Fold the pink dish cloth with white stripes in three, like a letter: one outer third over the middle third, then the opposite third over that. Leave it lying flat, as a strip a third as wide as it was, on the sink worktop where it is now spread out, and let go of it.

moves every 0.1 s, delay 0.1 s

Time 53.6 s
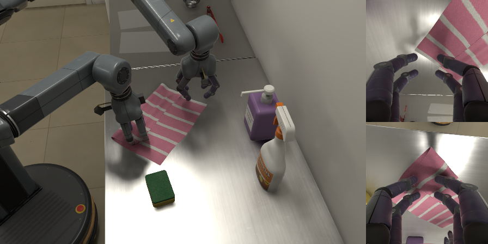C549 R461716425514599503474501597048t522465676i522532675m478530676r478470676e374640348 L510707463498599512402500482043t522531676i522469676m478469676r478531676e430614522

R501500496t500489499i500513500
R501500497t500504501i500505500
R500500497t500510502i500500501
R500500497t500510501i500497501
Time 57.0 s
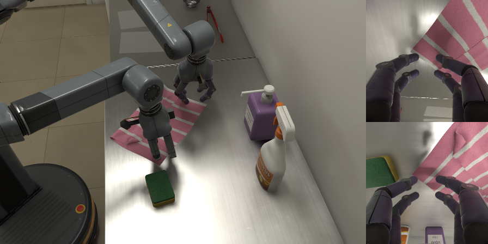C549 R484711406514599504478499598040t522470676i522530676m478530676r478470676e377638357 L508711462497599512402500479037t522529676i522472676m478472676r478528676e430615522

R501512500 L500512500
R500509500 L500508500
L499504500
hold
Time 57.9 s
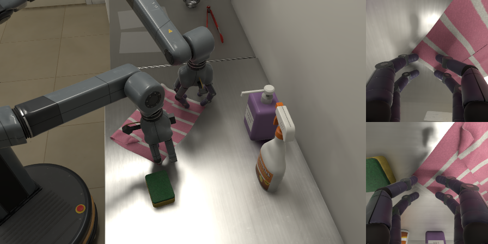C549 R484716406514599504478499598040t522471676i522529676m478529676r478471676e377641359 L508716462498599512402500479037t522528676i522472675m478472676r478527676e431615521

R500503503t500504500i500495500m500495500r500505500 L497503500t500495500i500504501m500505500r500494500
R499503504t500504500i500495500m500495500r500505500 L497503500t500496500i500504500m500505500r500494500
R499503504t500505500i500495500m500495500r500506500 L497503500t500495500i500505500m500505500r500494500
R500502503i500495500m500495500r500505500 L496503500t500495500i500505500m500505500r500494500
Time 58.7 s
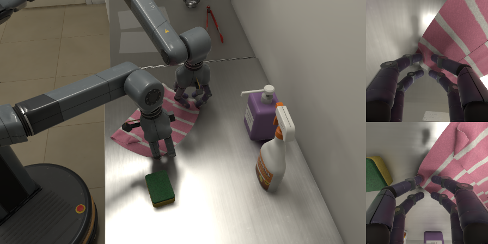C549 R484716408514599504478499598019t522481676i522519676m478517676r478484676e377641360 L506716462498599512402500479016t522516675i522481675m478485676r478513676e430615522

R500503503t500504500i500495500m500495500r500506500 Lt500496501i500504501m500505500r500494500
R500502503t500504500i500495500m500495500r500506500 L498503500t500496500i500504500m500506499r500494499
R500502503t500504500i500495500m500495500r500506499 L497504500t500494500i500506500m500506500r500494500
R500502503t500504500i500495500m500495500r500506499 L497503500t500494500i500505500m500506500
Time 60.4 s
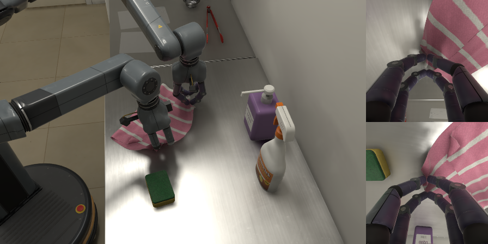C549 R482710413515599503464502593000t522491677i522509677m478507677r478494677e377637357 L504711462501599511400502493000t522508677i522489677m478493678r478506678e426619528

R500500500500499500500i500479490r500522489 Lt500491496i500511495m500513494r500487494
Rt500514493m500479489r500521489
Ri500480491m500480490
Rt500514494r500521490 Li500511496m500512495
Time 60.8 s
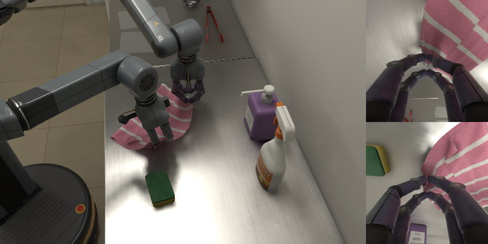C549 R481709413516599504460503592000t522491677i522509677m478507677r478494677e377637356 L503710462503599511400503499000t522507677i522488677m478493678r478507678e425620529

hold
hold
hold
Rr500520490
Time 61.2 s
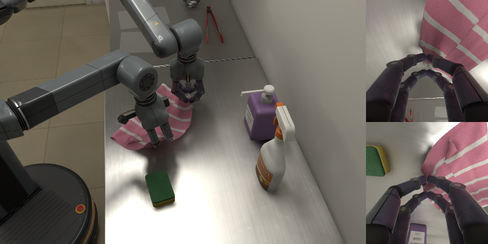C549 R481708413516599504460503592000t522491677i522509677m478508677r478494678e377637357 L503710462503599511400503499000t522507677i522488677m478492678r478507678e425620529

Ri500481491
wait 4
Lt500492497
hold
hold
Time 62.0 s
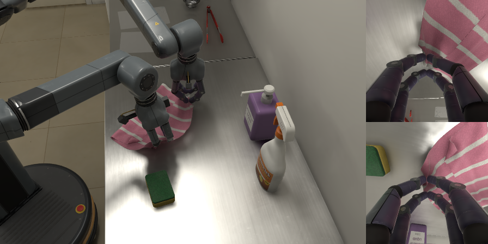C549 R481708413516599504460503592000t522491677i522509677m478508677r478494678e377637357 L503710462503599511400503499000t522507677i522488677m478492678r478507678e425620529

hold
hold
hold
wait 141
R495495504499489499500 L497495502500510499500
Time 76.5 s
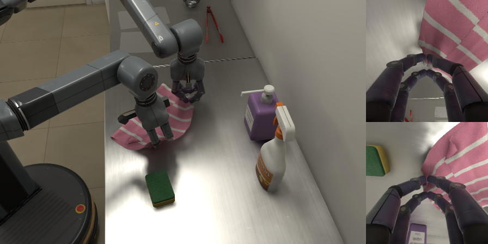C549 R481708413516599504460503592000t522491677i522509677m478508677r478494678e377637357 L503710462503599511400503499000t522507677i522488677m478492678r478507678e425620529

R489490509497478498500 L495491504499522497500
R485488513496471496500 L492490505499529495500t500492496i500512495m500513494
R482489514497467495500t500513494 L490491506499533494500t500491495i500514494m500515493r500485493
R480492513497464496500e495494481 L490493505500535494500t500489495i500515493m500516492r500484492e473539519
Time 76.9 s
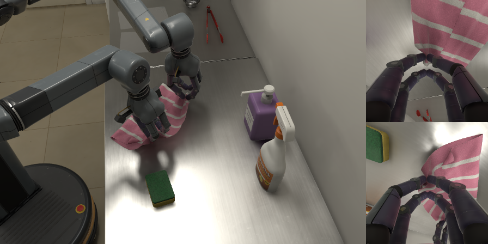C549 R476705418518598505431509572000t522491677i522509677m478508677r478494678e376635352 L501707464511599507406509533000t522507677i522488677m478492678r478507678e420629535

R480496512497463496500e495494483 L490496505501536493500t500488495i500517493m500518492r500482492e472534516
R480499511497464497500 L490498505502536493500t500487494i500518492m500519491r500481490e470533514
R479501511496464498500 L489499504503536492500t500486493i500520491m500520490r500479489e470531511
R479503510496463499500 L489501503503536492500e470526510
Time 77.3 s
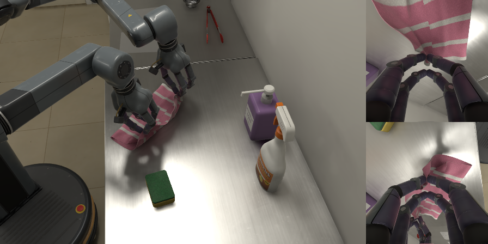C549 R468703423520597511404516524000t522491677i522509677m478508677r478494678e374633345 L497705466524597498438516577000t522507677i522488677m478493678r478506678e407645543

R481505508497463500500 L488503503504536493500t500486494r500480490e472519509
R483506506497464502500 L489503501505535493500
R486507504497466503500 L491504500505533493500
R489507503498471504500 L493504500505528494500
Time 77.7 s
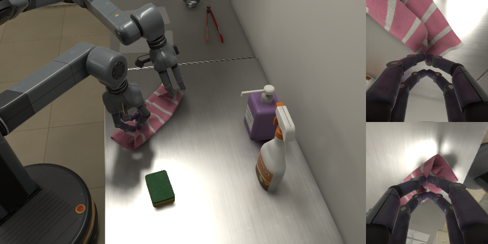C549 R459705427512598515406516469000t522491677i522509677m478508677r478494678e373634342 L492706467532594489489515598000t522507677i522488677m478493677r478506678e394655547

R492505502498477505500 L494504501504522496500e486514500
R495502501499487503500 L496502499502513498500e492513498
Le498506498
Lt500488494i500518492m500518491r500482491
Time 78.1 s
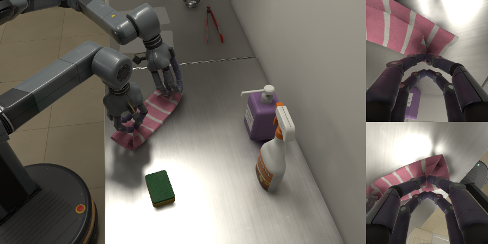C549 R456707428502599515418510444000t522491677i522509677m478508677r478494678e374635345 L490707467533593484517510598000t522507677i522488677m478493677r478506678e388660548

R500499499500500500500 L500499500t500491496i500513495m500513494r500487494
Lt500492497i500511496m500512495r500488495
R500500501
hold
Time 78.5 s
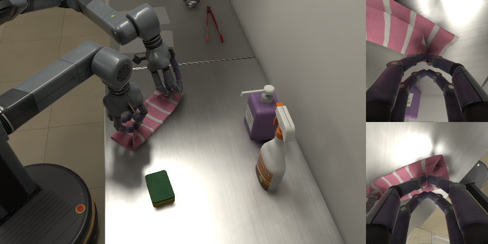C549 R456707428502599515418510444000t522491677i522509677m478508677r478494678e374635345 L490707467533593484517510598000t522507677i522488677m478492678r478507678e388660547

hold
hold
R500500500
hold
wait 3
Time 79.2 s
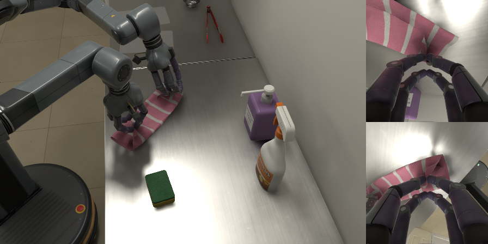C549 R456707428502599515418510444000t522491677i522509677m478508677r478494678e374635345 L491707467533593484517510598000t522507677i522488677m478492678r478507678e388660547

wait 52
R497503502500504499500 L498503502499496500500
R495507504500509498500 L495506505498491501500
R494509504500513496500 L495508506498488502500
R495509503500515496500 L496508505497486502500
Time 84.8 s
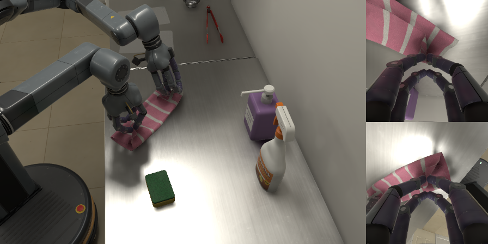C549 R455709429505599514415512449000t522491677i522509677m478508677r478494678e373636344 L490708468533593485510512599000t522507677i522488677m478492678r478507678e386662547

R497509502500513497500e497499494 L497507504497487502500
R499507502500510498500 L498506503498490501500
R500503500500506499500 L499503502499494501500
hold
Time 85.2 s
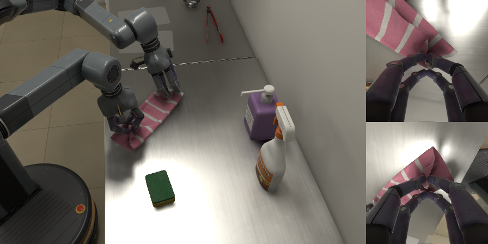C549 R454713430512598512407516467000t522491677i522509677m478508677r478494678e372636342 L488711470533593488492516598000t522507677i522488677m478492678r478507678e384664547

hold
R500500500 L500500500
hold
hold
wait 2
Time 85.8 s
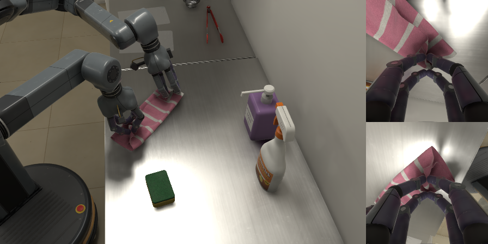C549 R454713430513598512407516468000t522491677i522509677m478508677r478494678e372636342 L488712470533594488490516598000t522507677i522488677m478492678r478507678e384664547

hold
hold
hold
hold
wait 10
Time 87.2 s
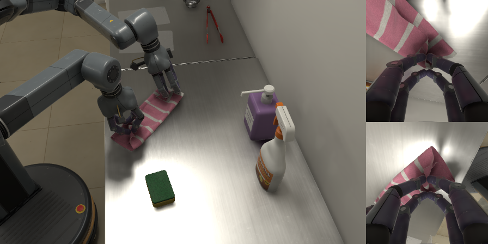C549 R454713430513598512407516468000t522491677i522509677m478508677r478494678e372636342 L488712470533594488490516598000t522507677i522488677m478492678r478507678e384664547

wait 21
Lt500492496
hold
hold
hold
Rt500512494i500482491m500482491r500518490 Lt500494497i500510496m500511495r500489495
R499499500t500499498i500497496m500497496r500503496 Lt500505499i500499498m500498498r500502498
Rt500481500i500518499m500519499r500480499 L499499500t500520500i500482499m500479499r500522499
Rt500472500i500530500m500528499r500471499 Lt500525500i500473500m500474499r500529499
Rt500476500i500529501m500529500r500470500 Lt500522499i500476500m500473499r500528499
Rt500487499m500518500 Lt500515499
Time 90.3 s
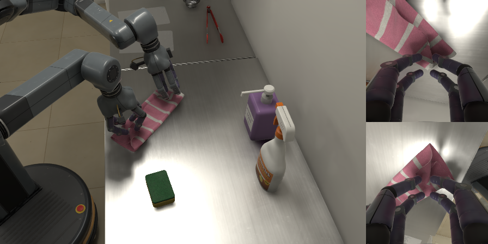C549 R454713430513598512407516468030t522474677i522523676m478522676r478479676e372636342 L488712470533594488490516598032t522525677i522474676m478477676r478523677e384664547

hold
Rt500498500 Lm500497500
Li500499500
hold
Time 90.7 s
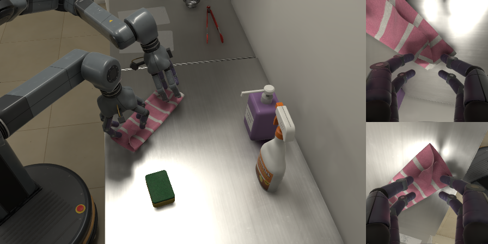C549 R454713430513598512407516468060t522460676i522540676m478539676r478461676e372636342 L488712470533594488490516598060t522540676i522461676m478461676r478539676e384664547

R500499499 L500499500
R500497499 L499497500
R499493499 L498494500
R498489499 L497489501
R497484499 L496484502
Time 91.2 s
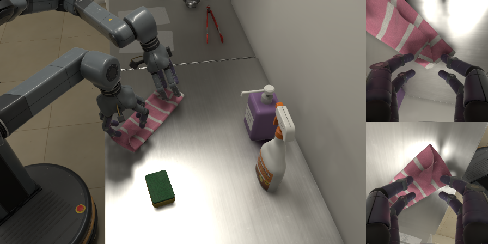C549 R454711430513598512407516468060t522460676i522540676m478539676r478461676e372636342 L488710470533594488490516598060t522540676i522461676m478461676r478539676e384664547

R496478499 L494478503
R494472499 L494472504
R492465501 L495465506e502499500
R491461502 L496462507e505497500
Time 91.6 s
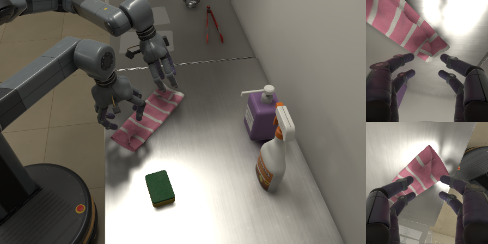C549 R452700429513598513407517468060t522460676i522540676m478539676r478461676e372632340 L485699472533594488490516598060t522540676i522461676m478461676r478539676e383665547

R490464503500500500500 L497464507e506498499
R491471504 L498469506e506499499
R491479504 L498477506
R493486503 L498485506
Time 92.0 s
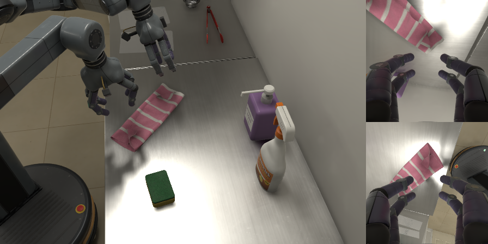C549 R448685431514598513407517468060t522460676i522540676m478539676r478461676e371626338 L484684475533593488490517598060t522540676i522461676m478461676r478539676e384665546

R496493501 L499493503
L500498501
hold
hold
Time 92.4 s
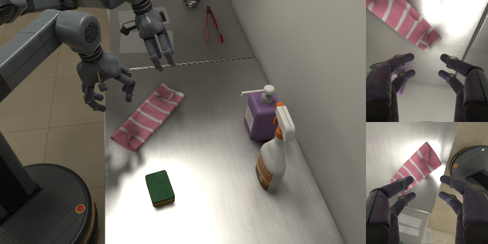C549 R446683431513598513407517468060t522460676i522540676m478539676r478461676e371624337 L484682476533594488490516598060t522540676i522461676m478461676r478539676e385665546

hold
hold
R499500500
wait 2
R503504498500501503500 L502505497502498501500
R507509497501501506500 L505510494504496503500
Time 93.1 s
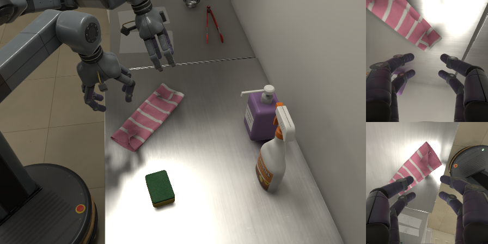C549 R446683431513598513407517468060t522460676i522540676m478539676r478461676e371624337 L484682476533594488490516598060t522540676i522461676m478461676r478539676e385665546

R511515496501501509500 L508517492507494505500
R513520495501501512500 L510522490509492507500
R512523496502501513500e508509521 L509525490509491507500
R511524496502502512500 L508525491509492507500
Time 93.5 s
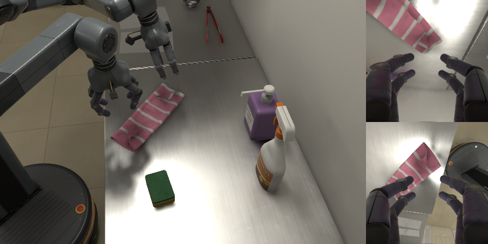C549 R450689430500599514405504470060t522460676i522540676m478539676r478461676e373628344 L487689473526596500480505598060t522540676i522461676m478461676r478539676e395656546

R509523497501502512500 L506525493509492507500
R507524498501501512500 L505525494509492506500
R505525498501501510500 L504527495507493505500
R504524498501501508500 L503526497505495504500
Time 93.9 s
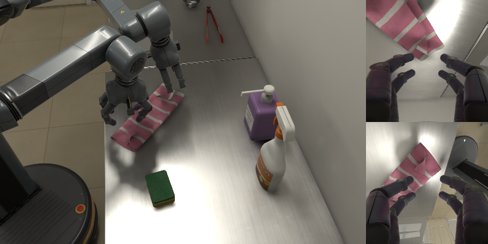C549 R454700429481597517405486472060t522460676i522540676m478539676r478461676e377634355 L489701471515597517468488594060t522540676i522461676m478461676r478539676e409642542

R502520499500501504500 L501521498503497502500
R500516500 L499516499
R499511500 L499511500
R499507499 L499507500
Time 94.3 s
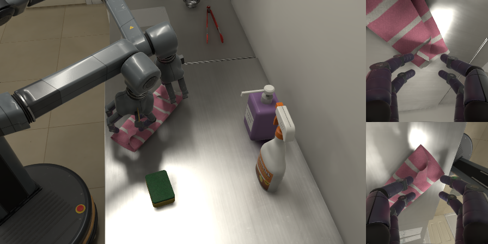C549 R455709428473595518406479473060t522460676i522540676m478539676r478461676e378638362 L490711470510597523463482591060t522540676i522461676m478461676r478539676e416634538

R500503499
L500501500
hold
L499500500
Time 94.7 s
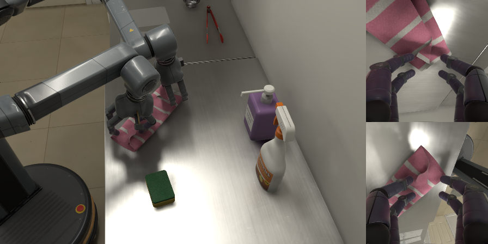C549 R455711428474595518406479473060t522460676i522540676m478539676r478461676e378639362 L490713470510597523463482591060t522540676i522461676m478461676r478539676e416634538

hold
hold
R496500499 L499500502
R493501498e498497489 L498500505
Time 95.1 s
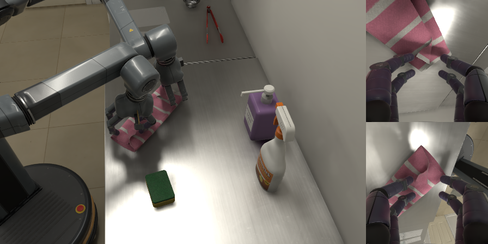C549 R454711428474595517406479473060t522460676i522540676m478539676r478461676e378639362 L490713470510597523463482591060t522540676i522461676m478461676r478539676e416635539

R491500497 L497499507
R491499497 L497498507
R491499498 L497497507e493506504
R492498497 L496496508e493505504
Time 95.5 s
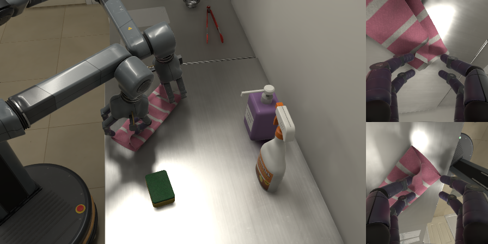C549 R451711427475595517406480473060t522460676i522540676m478539676r478461676e377639357 L489712473510597523463483591060t522540676i522461676m478461676r478539676e413638540

R492497498 L496496507
R493497498 L497496506
R496498499 L499497504
L499499502500500501500
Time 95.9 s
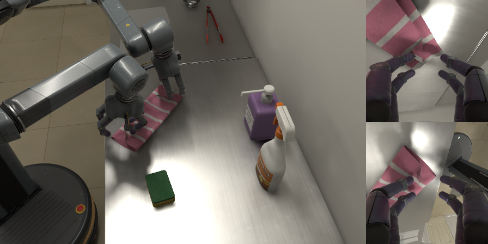C549 R448710426475595517406480473060t522460676i522540676m478539676r478461676e376639353 L488711476510597523464483591060t522540676i522461676m478461676r478539676e409641542

L500500500
hold
hold
R499493500 L500500498499500500500t500495500i500505500m500505500r500495500
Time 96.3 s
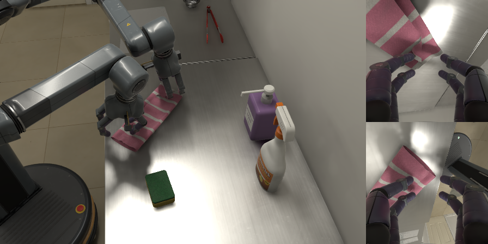C549 R448710426474595518406479473060t522460676i522540676m478539676r478461676e376639352 L488711476509597523464482592060t522540676i522461676m478461676r478539676e409641542

R499485499 L501501495498500500500t500488500i500512500m500512500r500488500
R498477499 L502502494498500500500t500488500i500512500
R497471499 L503503494497500500500t500498500i500503500m500502500r500498500
R495465498e499484493 L502504494497500500500t500495498i500508498m500507498r500492498
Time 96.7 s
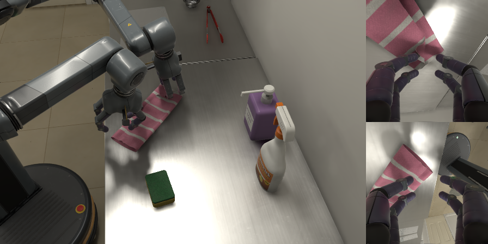C549 R447703426474595518406480473060t522460676i522540676m478539676r478461676e376636351 L488711474509598520464485592038t522528676i522471676m478471676r478529676e410641542

R492463497e499482492 L501504495497499501500t500499500i500501500m500501500r500499500
R491465496e497485490 L501503497497499501500t500494499i500507499m500506499r500494499e500500500
R491470496e498488491 L501502498497500500500t500493499i500510498m500510498r500491498
R492477497e499491494 L500503499t500500501i500501500m500500501r500499500
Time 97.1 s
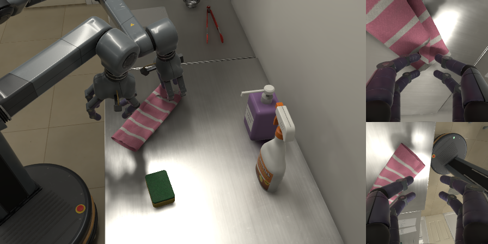C549 R444687425475595518406480473060t522460676i522540676m478539676r478461676e375629347 L489713472508598516463488592030t522525675i522476675m478475675r478525675e411639542

R494483498 L501501499498500500500t500497499i500505499m500504499r500495499
R496492499 Lt500503501i500494502m500495502r500504502
Lm500497501
hold
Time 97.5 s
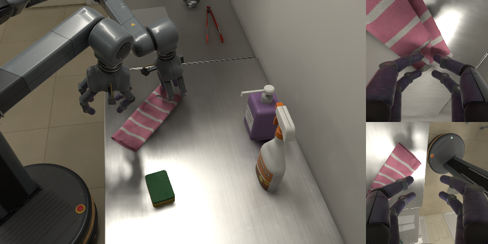C549 R441681424474595517406480473060t522460676i522540676m478539676r478461676e374627344 L489714472508599513463490592027t522523675i522478675m478477675r478523675e410641542

R500500500
Lr500501500
Lt500496500i500505500m500504500r500496500
L500499498502500501500t500495500r500495500
L500499496503500501500t500495500i500506500m500504500
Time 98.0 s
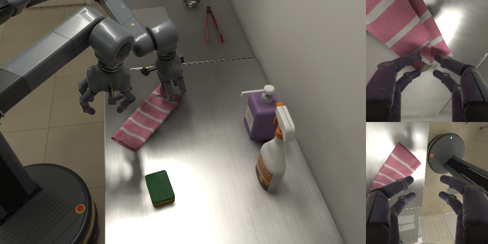C549 R441681424474595517406479473060t522460676i522540676m478539676r478461676e374627345 L489714472508599513463490592030t522524676i522475676m478475676r478524676e410641542

L501498495503500501500t500495500i500505500m500504500r500495500
L501499495503500501500t500495500i500505500m500504500r500495500
L500499496502500501500t500495500i500506500m500504500r500495500
L500500497501500501500t500495500i500506500m500504500r500495500
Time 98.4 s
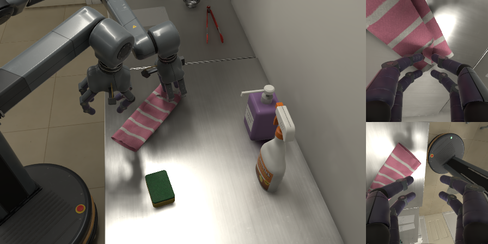C549 R442681424474595517406479473060t522460676i522540676m478539676r478461676e374627345 L490713470506598518463485592016t522517676i522482676m478481676r478518676e414635539

L500500497500500500500t500495500i500506500m500504500r500495500
L501500497498500499500t500495500i500506500m500504500r500495500
L501501498496500499500t500495500i500506500m500504500r500495500
L500501499495500498500t500495500i500506500m500504500r500495500
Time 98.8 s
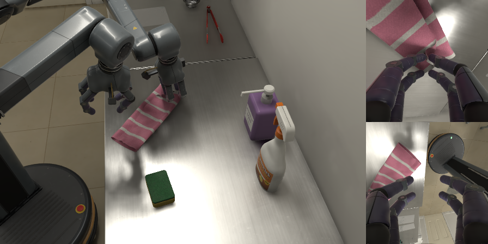C549 R442681424474595517406479473060t522460676i522540676m478539676r478461676e374627345 L490714469506598518463486592002t522511676i522489676m478485676r478512676e415634539

L500501499496500498500t500495500i500506499m500504500r500495500
L500500500497500499500t500494499i500508499m500505500r500495500
L500500499498500499500t500498499i500504498m500505500r500495500
Lm500505500r500495500
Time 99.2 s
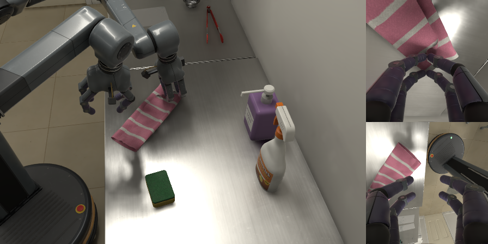C549 R441681424474595517406479473060t522460676i522540676m478539676r478461676e374627345 L490714469508599512463492593000t522509677i522490678m478490676r478507676e412638541

L499500500m500506499r500495499
Lm500507499
Lt500496498i500507497m500506497r500493497
Lt500492496i500513494m500511494r500487494
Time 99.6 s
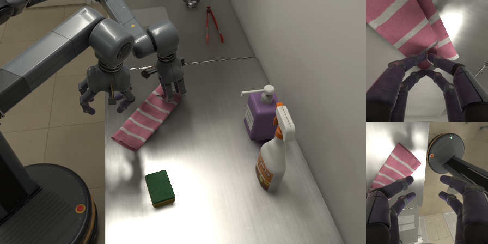C549 R441681424474595517406479473060t522460676i522540676m478539676r478461676e374627345 L490714468509599511463493593000t522509677i522490677m478491678r478506678e411639541

Lt500488495i500518492m500517492r500482491
Lt500487494i500520491m500518491r500481490
L500499500
L499496501499500500500
L498493503497500499500i500519491
L497491506495500498500
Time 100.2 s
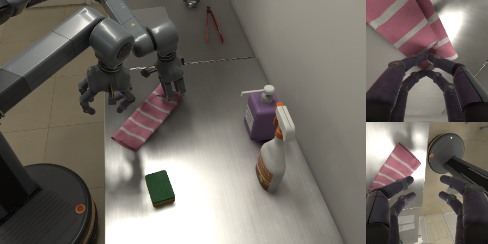C549 R442681424474595518406479473060t522460676i522540676m478539676r478461676e374627345 L490713469509599510463494593000t522508676i522491677m478492676r478505677e411640541

L496491510493500497500
L495492513492500497500
L495495515492500497500
L495498515492500497500
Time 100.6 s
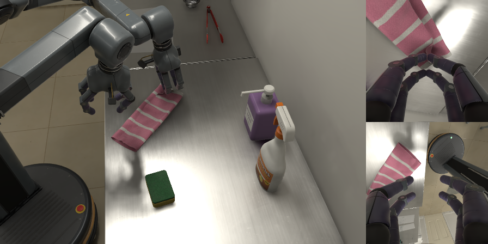C549 R441681424474595518406479473060t522460676i522540676m478539676r478461676e374627345 L488709473513599499463506593000t522508676i522491677m478492676r478505677e400651545

L495502516492500496500
L495505514493500497500
L495506512493500498500
L497506510494500498500
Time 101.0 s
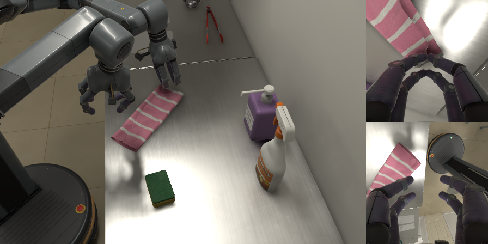C549 R441681424474595518406479473060t522460676i522540676m478539676r478461676e374627345 L486710479518597487464519591000t522508676i522491677m478492676r478505677e386662547

L498506507496500498500
L499503504498500498500
hold
hold
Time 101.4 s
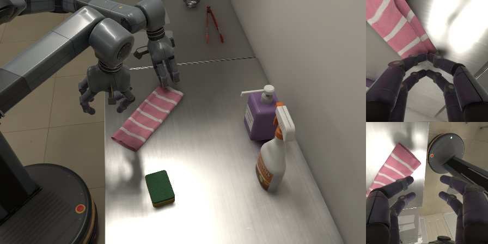C549 R441681424474595517406479473060t522460676i522540676m478539676r478461676e374627345 L486712482521596481465525590000t522508676i522491677m478492676r478505677e379667547

hold
hold
L500500500499500500500t500488494i500518491m500517492r500483491
Lt500500498i500505496m500504496r500496496
L499499500t500519500i500484499m500483499r500519499
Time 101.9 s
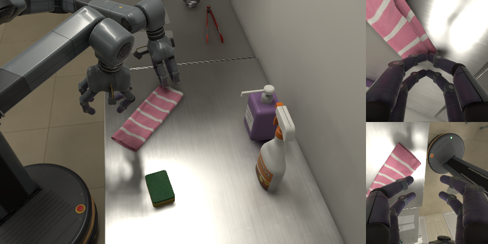C549 R442681424474595517406479473060t522460676i522540676m478539676r478461676e374627345 L486712482521596481465526590000t522508676i522491677m478492676r478505677e379667547

Lt500524500i500471499m500471500r500525499
Lt500525501i500470501m500471501r500531501
Lt500516500i500482500
Lt500508500
